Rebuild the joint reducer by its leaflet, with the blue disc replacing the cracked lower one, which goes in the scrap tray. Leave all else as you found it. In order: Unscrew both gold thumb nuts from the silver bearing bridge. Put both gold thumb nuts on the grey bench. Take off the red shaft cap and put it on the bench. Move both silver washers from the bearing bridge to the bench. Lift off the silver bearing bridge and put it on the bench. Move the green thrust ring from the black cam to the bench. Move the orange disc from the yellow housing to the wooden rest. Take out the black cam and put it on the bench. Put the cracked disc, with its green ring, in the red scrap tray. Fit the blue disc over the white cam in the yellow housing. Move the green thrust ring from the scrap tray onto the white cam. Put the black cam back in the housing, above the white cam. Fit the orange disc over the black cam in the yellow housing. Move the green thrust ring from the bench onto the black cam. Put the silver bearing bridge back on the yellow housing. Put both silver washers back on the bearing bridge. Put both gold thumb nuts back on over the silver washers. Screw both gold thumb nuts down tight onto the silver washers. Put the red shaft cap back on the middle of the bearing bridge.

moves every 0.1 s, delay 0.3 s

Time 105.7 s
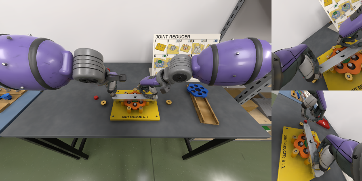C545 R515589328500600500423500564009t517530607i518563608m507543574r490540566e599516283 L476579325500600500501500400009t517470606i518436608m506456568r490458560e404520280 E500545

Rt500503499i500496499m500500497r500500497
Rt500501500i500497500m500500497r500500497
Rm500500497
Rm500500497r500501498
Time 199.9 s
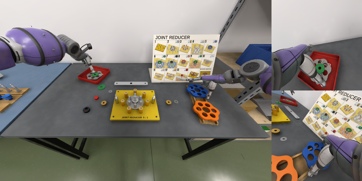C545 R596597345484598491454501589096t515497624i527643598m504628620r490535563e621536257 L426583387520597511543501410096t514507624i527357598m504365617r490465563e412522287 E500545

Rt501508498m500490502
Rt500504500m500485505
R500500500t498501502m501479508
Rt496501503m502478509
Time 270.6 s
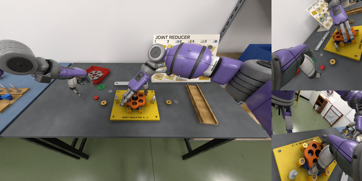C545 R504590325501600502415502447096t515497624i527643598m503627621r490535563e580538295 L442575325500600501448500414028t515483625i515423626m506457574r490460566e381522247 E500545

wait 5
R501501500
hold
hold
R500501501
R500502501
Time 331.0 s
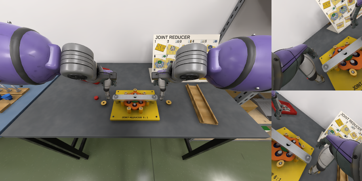C545 R533577327500600500488500599074t515503625i524592626m506593625r490540566e607525277 L468577326500600500488500401072t515495624i523408625m506407625r490460566e397512271 E500545

R524526501500490500500t500504500i500495500m500495500 L482526500500508500500t500488499i499503500m500502499r500500499
R515524501500494500500t500503500i500498500m500498500 L489524499500503500500t500499500i500503500m500503500r500500501
R509517501500496500500t501513498i500493499m500494499r500500498 L494518499500501500500t500499500i500505500
R505509501t500502500i500498500m500499500r499500500 L498510500i500505500m500504501r500500501
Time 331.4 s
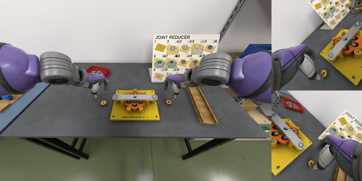C545 R545585327501600500468500595055t515513625i524582626m506582625r490540566e617530265 L458585326500600500468500405058t515487624i524414625m506414625r490460566e389518263 E500545

Rt500498500i500499500r500500501 L500504500t500491500m500503500r500500499
Ri500502501r500500501 Lt501480497i499508499m500508498r500500497
Ri500501500 Lt500502500i500501500m500501500r500500499
Lr500500501
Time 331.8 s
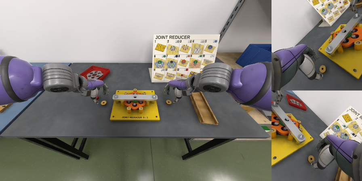C545 R548590327501600500465500594046t515518624i524578625m506579625r490540566e619532262 L457591326500600500467500406049t515484624i523420625m506420625r490460566e388520262 E500545

Rt500499500 Lm500496501
hold
hold
hold
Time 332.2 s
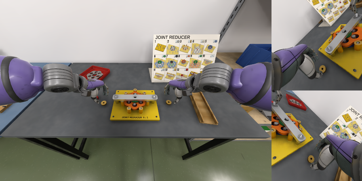C545 R548590327500600500465500594049t515515624i524579625m506579625r490540566e619532262 L457590326500600500467500406048t515484624i523421625m506422625r490460566e389520262 E500545

R500505500e501497500 L500506500
R500511500 L500512500
R500516501 L500517500500501500500e501506504
R499519501 L501519500e502504506
R499518500 L501518500
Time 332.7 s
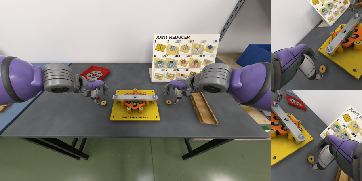C545 R548592327501600501465500594050t515514624i524579625m506579625r490540566e618531263 L457592325500600500467500406050t515486624i523421625m506421625r490460566e389521263 E500545

R499513500 L500513499
R500506501 L499506500
R501504501 L499504500
hold
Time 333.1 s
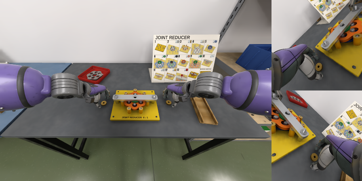C545 R547600328500600500465500594050t515514624i524579625m506579625r490540566e617534264 L457600325500600500466500406050t515486624i523421625m506421625r490460566e390524264 E500545

hold
hold
Rt500506500i500494500m500495500 Lt500494500i500505500m500506500
Rt500511500i500489500m500489500 Lt500488500i500511500m500511500
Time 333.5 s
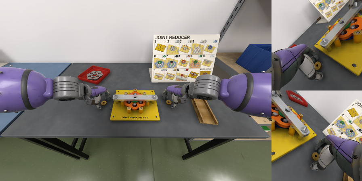C545 R548601328500600500465500594050t515514624i524579625m506579625r490540566e617534264 L457601326500600500466500406050t515486624i523421625m506421625r490460566e390524264 E500545

Rt500512500i500488500m500488500 Lt500488500i500512500m500512500
Rt500511500i500489500m500488500 Lt500490500i500511500m500511500
Rt500503500i500495500m500495500 Lt500496500i500505500m500505500
Rt500499500i500499500m500501500 Lt500502500i500501500m500500499
Rt501510497i499495498m500497498r500500499 Lt501491498i499504499m500504498r500500498
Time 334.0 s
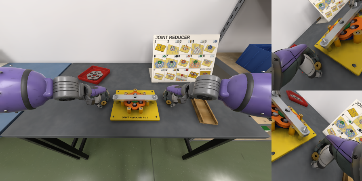C545 R548601328500600500465500594029t515525624i524568625m506568625r490540566e617534264 L457601326500600500466500406028t515475624i523432625m506432625r490460566e390524265 E500545

Rt502521493i498491497m500492496r500500497 Lt502480494i499509497m500509496r500500497
Rt502524492i498489496m500489496 Lt503473490i498513495m499512495
Rt502517495i499491497m500492497r500500497 Lt502475491m499512495r500500497
Rt502517495i499489497m499491497r500500497 Lt502474491i498515495m499514495r500500497
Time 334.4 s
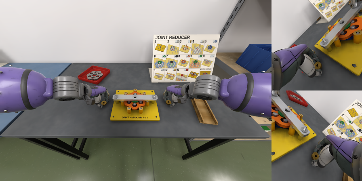C545 R548601328501600500465500594023t515528624i524565625m506566625r490540565e617534264 L457601326500600500466500406024t515473624i523434626m506435625r490460564e390524264 E500545

Rt502518495 Lt502479493i499514496m500512496
Rt502519494m499491497r500500497 Lt501483495i499512497m500509497r500500497
Ri498489497m500491497r500501497
Rt503520494 Li498511497r500499497
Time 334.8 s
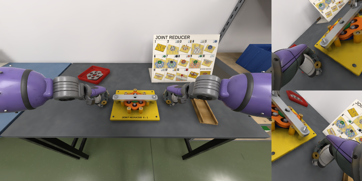C545 R548601328501600500465500594022t515528624i524565625m506565624r490540561e617534264 L457601326500600500466500406022t515472624i523434625m506436624r490460561e390524264 E500545

Rm500491497r500501498
R500499500t503521493i498488496m500490496r500501498 L500499501
R500498499t502522493 L501498501r500499498
R500497499r500501499 L501497500
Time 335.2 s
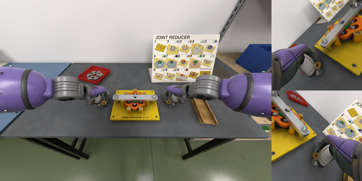C545 R548601328500600500465500594022t515528624i524565625m506565625r490541558e617534264 L457601326500600500466500406022t515473624i524435625m506436625r490459558e390524264 E500545

R500496499t502523492i498487496r500501499 L500496500
R500495500m500489496 L500495500
R500494500 L500494500
R500491500t504524492 L500491500
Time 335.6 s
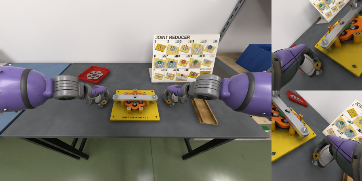C545 R548599328500600501465500594021t514528624i524565625m506565625r490543556e618534264 L457600326500600500466500406022t515473624i524435625m506436625r490458556e390524264 E500545

R500485500t504525491m500488495 L499485500
R500482500i498486496 L499482500
R500483499t503526491 L499483499
R499488500 L500488499
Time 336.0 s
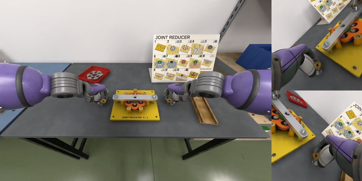C545 R548594328500600501465500594021t515528624i524565625m506565625r490543556e618532263 L457595326500600500466500406022t515473624i524435625m506436625r490458556e389522263 E500545

R499495500
R500499500 L500499500
hold
hold
